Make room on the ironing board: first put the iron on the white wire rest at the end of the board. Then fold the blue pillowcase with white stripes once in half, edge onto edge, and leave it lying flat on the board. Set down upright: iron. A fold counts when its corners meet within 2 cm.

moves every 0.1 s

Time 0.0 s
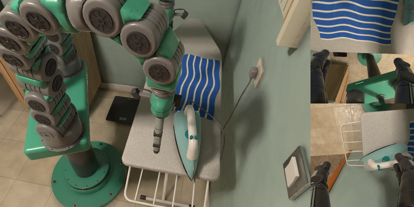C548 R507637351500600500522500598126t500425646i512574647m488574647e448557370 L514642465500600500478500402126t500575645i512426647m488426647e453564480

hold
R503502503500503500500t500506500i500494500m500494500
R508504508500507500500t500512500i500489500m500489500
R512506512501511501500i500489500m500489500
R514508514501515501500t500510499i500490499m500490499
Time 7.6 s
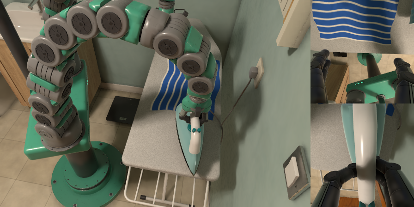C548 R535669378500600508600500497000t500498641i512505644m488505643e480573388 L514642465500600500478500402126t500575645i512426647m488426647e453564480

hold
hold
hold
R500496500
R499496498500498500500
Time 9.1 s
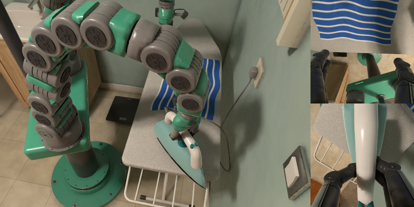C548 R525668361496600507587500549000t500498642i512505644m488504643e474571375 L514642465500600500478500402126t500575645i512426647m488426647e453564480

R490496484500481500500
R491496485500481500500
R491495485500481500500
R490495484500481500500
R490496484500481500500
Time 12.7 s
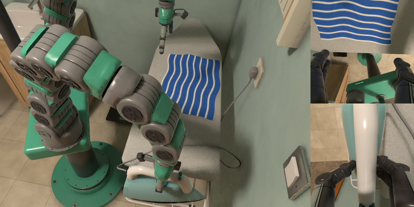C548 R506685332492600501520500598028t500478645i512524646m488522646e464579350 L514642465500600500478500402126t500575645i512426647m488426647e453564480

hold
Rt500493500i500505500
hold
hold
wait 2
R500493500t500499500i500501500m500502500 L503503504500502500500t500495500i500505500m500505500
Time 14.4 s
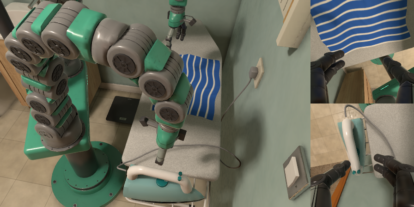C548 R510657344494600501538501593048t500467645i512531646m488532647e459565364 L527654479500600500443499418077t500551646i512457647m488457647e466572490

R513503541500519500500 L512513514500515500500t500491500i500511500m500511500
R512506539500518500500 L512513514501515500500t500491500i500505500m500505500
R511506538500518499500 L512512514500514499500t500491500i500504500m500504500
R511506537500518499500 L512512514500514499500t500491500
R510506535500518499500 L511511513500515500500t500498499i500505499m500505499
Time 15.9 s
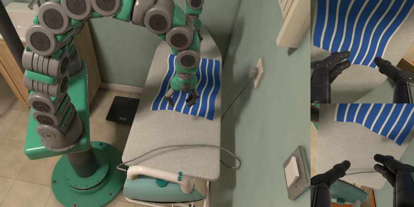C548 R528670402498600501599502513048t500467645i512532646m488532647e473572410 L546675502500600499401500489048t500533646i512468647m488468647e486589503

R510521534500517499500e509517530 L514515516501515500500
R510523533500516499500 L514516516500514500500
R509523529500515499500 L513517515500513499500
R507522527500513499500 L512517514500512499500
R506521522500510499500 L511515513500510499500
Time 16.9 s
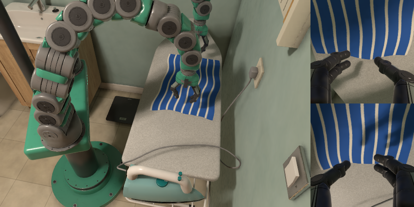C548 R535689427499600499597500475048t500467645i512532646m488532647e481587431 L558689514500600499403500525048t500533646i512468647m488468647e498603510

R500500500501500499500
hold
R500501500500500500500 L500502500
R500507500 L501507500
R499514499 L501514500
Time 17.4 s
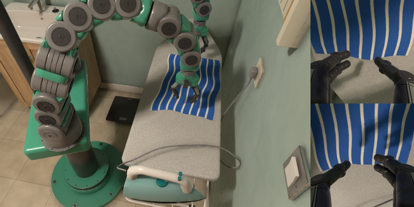C548 R535691427500600500597500475048t500467645i512532646m488532647e481588430 L558691514500600500403500525048t500533646i512468647m488468647e498603510

R499518499 L501519499
R500520500 L501520499
R501519500 L501519500500500499500
R501516500 L501516500
R500512500 L500511500
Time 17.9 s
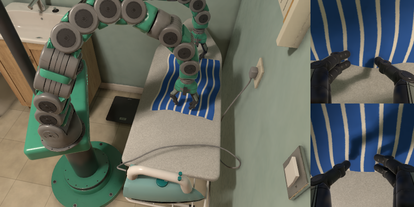C548 R535701427500600500597500475048t500467645i512532646m488532647e485593431 L559701514500600500403500525048t500533646i512468647m488468647e500608510

R500509500 L499508500
R500505500 L500504500
L500503500
hold
R500502500500500500500
Ri500501500 Lt500499499
hold
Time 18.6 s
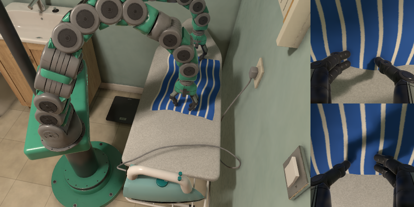C548 R535702427501600500597499475048t500467645i512531646m488532646e485594431 L559702514501600500403501525048t500534645i512468646m488468646e500609510

Rt500502500i500498500m500497500 L499502500t500497500i500502500m500502500
Rt500505500i500496500m500495500 Lt500495500i500505500m500504500
hold
Ri500496500m500495500 Lt500495500i500505500m500505500
Rt500505500i500496500m500495500 Lt500495500i500505500m500505500
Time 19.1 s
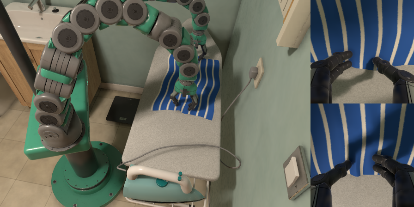C548 R535702427500600500597500475041t500470645i512528646m488529646e485594431 L559702514501600500403501525041t500530645i512473646m488472646e500609510

Rt500505500i500496500m500495500 Li500505500
Rt500505500i500496500m500495500 Lt500495500i500505500m500504500
Rt500505500i500496500m500495500 Lt500495500i500505500m500504500
Rt500505500i500496500m500495500 Lt500495500i500505500m500504500
Rt500505500i500496500m500495500 Lt500495500i500505500m500504500
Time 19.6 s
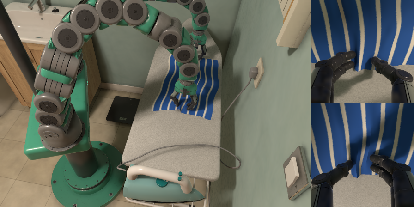C548 R535702427500600500597500475032t500474646i512522646m488524647e485594431 L558702514500600500403500525031t500526646i512480646m488477646e500609510

Rt500506500i500496500m500495500 Lt500495500i500505500m500504500
Ri500496501m500495500 Lt500499500i500505500m500504500
Rt500506499i500496500m500495500 Li500505500m500504500
Rt500506499i500496500m500495500 Li500505500m500504500
R500502499t500506500i500495500m500495500 Li500505500m500504500
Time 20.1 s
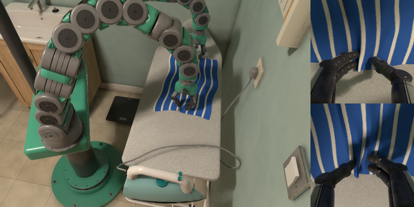C548 R535702427500600500597500475021t500480645i512517646m488518647e485594431 L559702514500600500403500525025t500526646i512486647m488482646e500609510

Rt500505500i500495500m500495500 Li500505500m500504500
Rt500505500i500495500m500495500 Li500505500m500504500
Rt500506500i500495500m500495500 Li500505500m500504500
Ri500495500m500495500 Li500505500m500504500
Rt500505500i500495500m500495500 Li500506500m500504500
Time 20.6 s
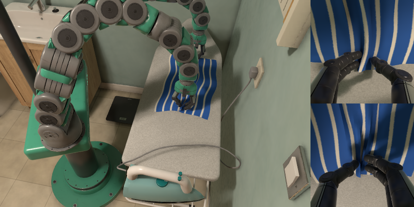C548 R535702427500600500597500475009t500485646i512511647m488512647e485594431 L559702514501600500403501525019t500526646i512492647m488488646e500609510

Rt500506500i500495500m500494500 Li500506500m500505500
Rt500506500i500495500m500494500 Li500506500m500505500
Rt500506500i500495500m500494500 Li500506500m500505500
Rt500507500i500494500m500494500 Lm500505500
Rt500504499i500494499m500494499 Lm500505500
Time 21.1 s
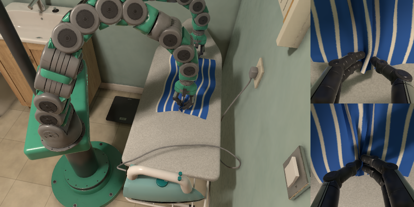C548 R535702427500600500597500475000t500491647i512505647m488505648e485593431 L559702514501600499403501525012t500525646i512498647m488494647e500609510

Rt500504498i500497499m500497499 Li500501500m500505500
Rt500510496i500493497m500492497 Lm500505500
Rt500515493i500490495m500489495 Lt500494498i500505498m500503498
Rt500516493i500489495m500488495 Lt500489497i500509496m500506497
Lt500485495i500511494m500508495
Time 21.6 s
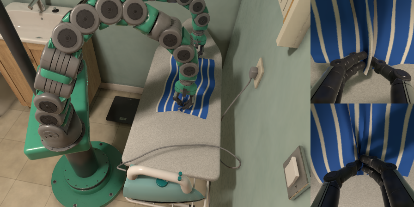C548 R535702427500600500597500475000t500492646i512503647m488504647e485594431 L559703514501600499403501525000t500519644i512504645m488501645e500609510

Rm500488494 Li500508496
Lm500505498
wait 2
R502498499 L502495499
R503493498 L503490499
R504487498 L504486499
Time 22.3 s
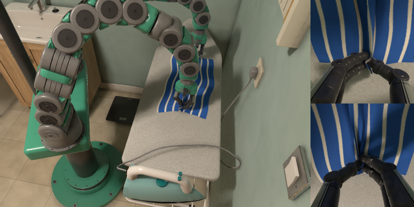C548 R536701426500600500597500475000t500492646i512503647m488504647e485593431 L559701514500600500403500525000t500516643i512505644m488504644e500608510

R505483499 L505484499
R505483499 L506483499
R505485499 L505485499
R503491499 L502492499
Lt500492498
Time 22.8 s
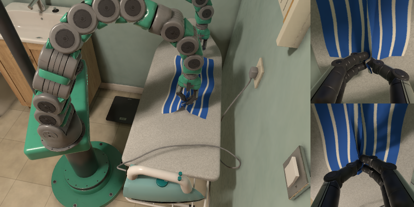C548 R538693426501600500597499475000t500492646i512503647m488504647e484589429 L561693513500600500403500525000t500516643i512505644m488504644e500607509

L501499500
hold
Lm500504498
Lt500492497m500505498
R502497500 L501497500
R504491499500500499500 L503491500500500499500
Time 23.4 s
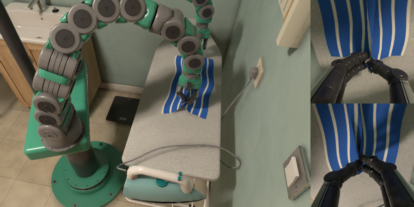C548 R539692426501600500597499475000t500492646i512503647m488504647e484589429 L562692513501600500403501525000t500516644i512504645m488504644e500606508

R507485498500499498500 L505485499500500498500
R509481498499499497500 L505481499499499496500
R511478498499499495500 L506478499499499495500
R512475498499498494500 L508474499499499495500
R515473498498498494500 L511474498499498494500
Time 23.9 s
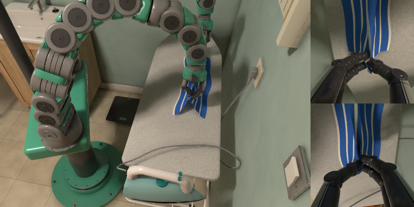C548 R545680425509600498597491477000t500492646i512503647m488504647e482584428 L566680513509600498403509523000t500516644i512504645m488504644e498601508

R518473497498498493500 L513475497498498494500
R519476496499499494500 L515477496498498495500
R520480496499499495500 L517481496499499496500
R519484497 L517484496500500497500
R517488496 L516487497500500498500
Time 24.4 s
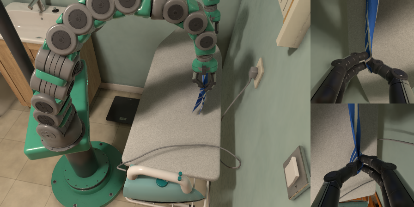C548 R555669423516599496596483479000t500492646i512503647m488504647e482581426 L574668511517599496404517521000t500516644i512504645m488504644e500601507

R514491496 L513492497
R512493498 L512495498
R505498499 L505498499
R496503501 L496504500
R488506503 L488506502
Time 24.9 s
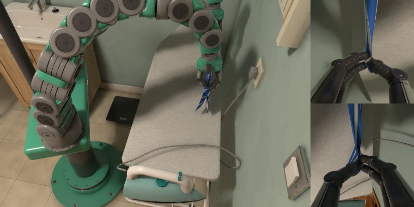C548 R557667422517599496596483480000t500492646i512503647m488504647e485581423 L576668510517598496404517521000t500516644i512504645m488504644e503605506

R483509503 L483509503
R478510504500500500500 L478509504
R475510506e478500516 L474511505
R471510506 L471510507
R468511506 L468510507
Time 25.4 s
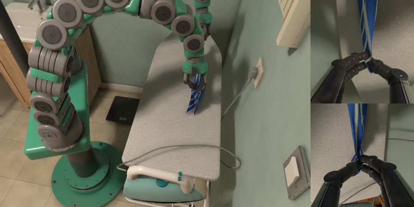C548 R544673425517598497596482480000t500492646i512503647m488504647e475580430 L563674513517598496404518521000t500516644i512504645m488504644e491593511

R466512507 L467511507
R467512507 L466512507
R468515507 L467515507
R468518506 L469516507
R471519506 L471520506
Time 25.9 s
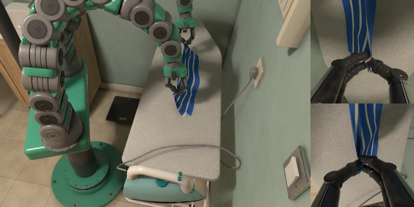C548 R526682429517598497596482480000t500492646i512503647m488504647e461580436 L545682516518598496404518521000t500516644i512504645m488504644e477587517

R472522506 L473522506
R475524506 L473524506
R476526505 L476525506
R478525505 L478525504
R480523504 L481523504
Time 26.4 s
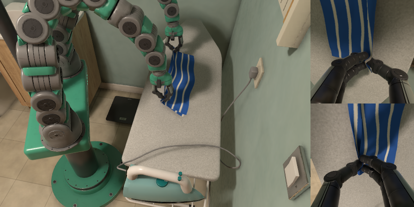C548 R513695432517598497596483480000t500492646i512503647m488504647e454584440 L532696519517598496404517521000t500516644i512504645m488504644e470588522

R483519503 L483519504
R484514503 L484513504
R485508504 L484509503
R487505503 L488504502
R491503501 L492502502
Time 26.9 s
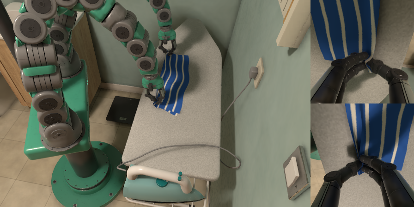C548 R505701433517598497596482480000t500492646i512503647m488504647e451586441 L524701521517598496404518521000t500516644i512504645m488504644e466589524

hold
R499500500
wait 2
Rt500513494i500492496m500491496 Lt500493497i500503498m500502498
Rt500503497i500502498m500501498 Lt500497499i500493500m500492500
Rt500492499i500513500m500511500 Lt500503501i500481502m500482502
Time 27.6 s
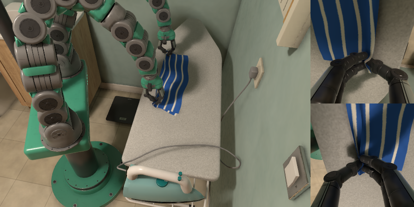C548 R504701433517598496596483480000t500492646i512504646m488505646e450586441 L524701521517598496404517521000t500514643i512501644m488501644e466589525

Rt500488499i500516500m500515499 Lt500505502i500478502m500479502
Rt500487501i500516501m500515501 Lt500506502i500481502m500483502
Rt500493500i500508500m500508500 Li500490501
Ri500503500
hold
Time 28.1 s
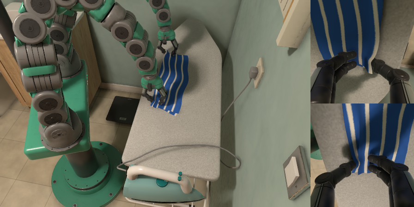C548 R504701433517598496596483480022t500480645i512519646m488519646e450586441 L524701521517598496404517521022t500520645i512481647m488481646e466589525

R497500501t500494500i500505500m500506500 L497499500t500505500i500495500m500494500
R493499502t500489500i500511500m500511500 L493498501t500511500i500489500m500489500
R489496502t500484500i500516500m500516500 L489496503t500516500i500484500m500484500
R486493503t500482500i500518500m500518500 L486494503t500518500i500482500m500482500
R488487503t500483500i500518500m500518500 L488488502t500517500i500482500m500482500
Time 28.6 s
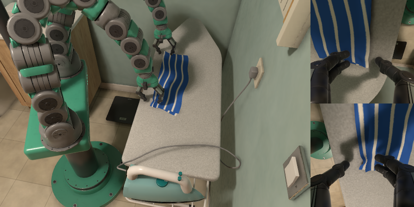C548 R499699434517598497596483480056t500462645i512536647m488536647e445585442 L518699522517598496404517521056t500537646i512464647m488464647e462587525

R495479501500500501500e484493503 L495479502500500502500t500512500
R503473499500500503500m500507500e492491501 L503472502501500503500m500493500
R508470495501500505500e502489496 L510469502501500504500
R512470489501500506500 L515470504501500506500
R517470485501500506500 L522470507501499506500
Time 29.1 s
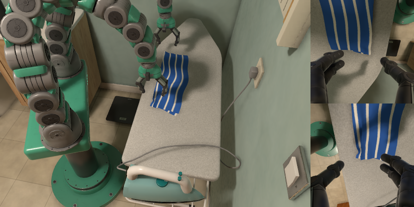C548 R502684432511599497597489480074t500454645i512545646m488545647e441579440 L522684524510599497403510521075t500546646i512455647m488455647e461581524

R519473482501500507500 L524472508501500506500
R519476481502500506500 L524477508502500506500
R516480481502501505500 L522481508502500505500
R515483484501500504500 L520483507501500503500
R513486486500500504500 L518486507501500502500
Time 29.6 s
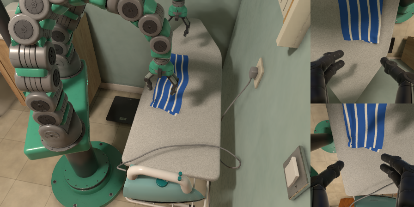C548 R510672423502600500598498479075t500454645i512545646m488545647e452574432 L533672529501600499402501521075t500546646i512455647m488455647e472582522

R512488489 L514488506501500502500
R506492492 L510491504
R503497497
hold
hold
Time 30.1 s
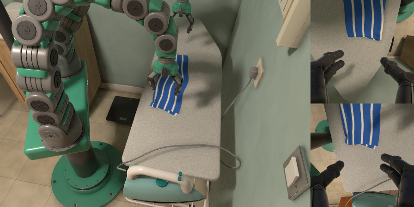C548 R513669420500600500598500479075t500454645i512545646m488545647e456572429 L537669530500600500402500521075t500546646i512455647m488455647e477583522

R500499500
hold
R501501500t500503500i500497500m500497500 L500501499t500497500i500502500m500503500
R502507502t500509500i500491500m500492500 L501507496t500492500i500508500m500508500
R504513505t500512500i500488500m500488500 L502513491t500488500i500511500m500512500
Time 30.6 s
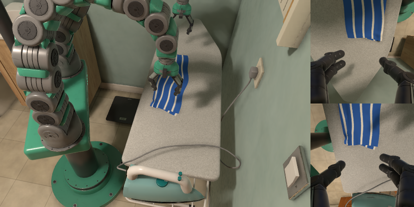C548 R514671421501600499598499479065t500458645i512541647m488541647e457573429 L537671529500600500402500521067t500542646i512458647m488459647e477583521

R506519507t500512500i500488500m500488500 L502518488t500488500i500511500m500512500
R507523508t500512500i500488500m500488500 L502521485t500488500i500512500m500512500
R509528509t500512500i500488500m500488500 L502526482t500488500i500512500m500512500
R510531510501500500500t500504499i500497499m500497499 L503530480t500496499i500503499m500503499
R509531510t500513496i500489497m500489497 L502531480t500486496i500511497m500511497
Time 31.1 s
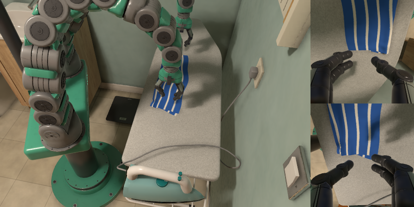C548 R518685426500600500598500479036t500473645i512527646m488527646e465580432 L538685519499600500402499521037t500527645i512472647m488473646e481588516

R508531510t500502500i500497500m500496500 L502529481t500497500i500504500m500504500
R507530507t500509498i500493499m500493499 L502528485t500491498i500508499m500507499
R504526505t500497502i500502501m500501501 L501526489t500503502i500499501m500499501
R503521503t500504500i500497500m500497500 L501522494i500500501m500499501
R502517501t500496502i500502501m500502501 L501518497
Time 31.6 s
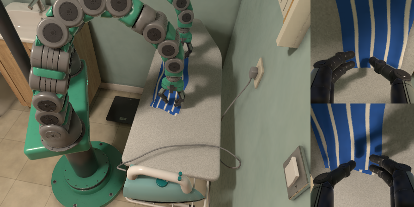C548 R521699429500600500598500479025t500479644i512522646m488521646e473588434 L539699513500600500402500521029t500523645i512477647m488478646e485596512

R500513500i500501501 L500514499
R500509500 L500510500
R497505498 L499505498
R493502496 L498502496
R491502495 L497502494
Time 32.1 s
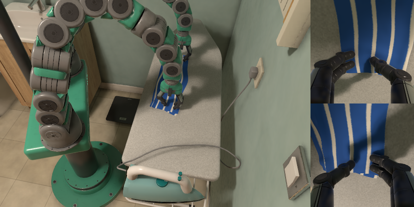C548 R520702428501600500598500479029t500477645i512523646m488523646e474589433 L539702512500600500402500521029t500524645i512478647m488477647e486597512

R492502495 L497502494i500499500
R494502496t500498500 L498502496
hold
Rt500497501 Lm500499500
Rm500500501
R499500500t500494501i500504501m500504501 L499500500t500503500i500496500m500496500
R499495499t500486501i500510501m500511501 L499495500t500510500i500490500m500490500
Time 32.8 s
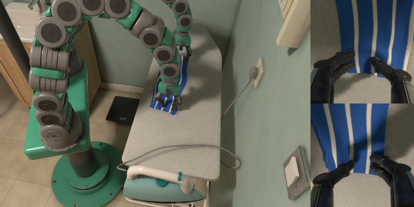C548 R518702427501600500598500479031t500476645i512523647m488523647e472588433 L538702511500600500402500521030t500524645i512477647m488477646e486597511

R500489499t500480500i500515500m500518500e494497504 L499487500t500516500i500484500m500484500
R500483500t500482499i500517499m500519499e492494504 L500480501t500517500i500483500m500483500
R500479500t500487499i500515499m500514499e491490500 L500477503t500515500i500485500m500485500
R498476498t500494500 L499474507
R497474496i500505500 L499471511
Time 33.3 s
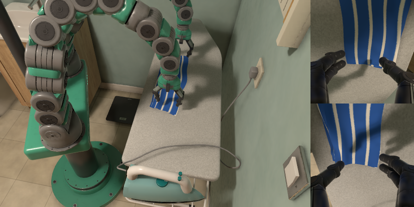C548 R517693426501600500598500479073t500454645i512544646m488544646e467584433 L538692512500600500402500521071t500545646i512457647m488456647e482591511

R497472495 L500470517
R496471494 L499472522
R495471493 L498474523
R495473492 L499476521
R495477493 L499479519
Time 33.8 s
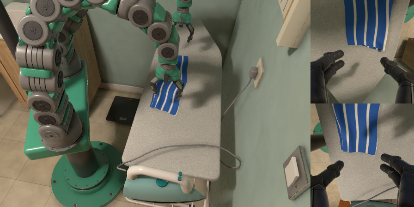C548 R515677423501600500598499479075t500453646i512545647m488545646e460576430 L537676523500600499402500521075t500546646i512455647m488455647e478585518

R496481494 L499483517
R496484495 L499486514
R496486496 L499488511
R498492497 L500493507
hold
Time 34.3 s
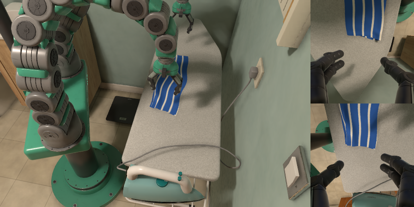C548 R513669420500600500598500479075t500453646i512545647m488545646e456572428 L537669530500600500402500521075t500546646i512455647m488455647e477583522

hold
hold
hold
hold
hold
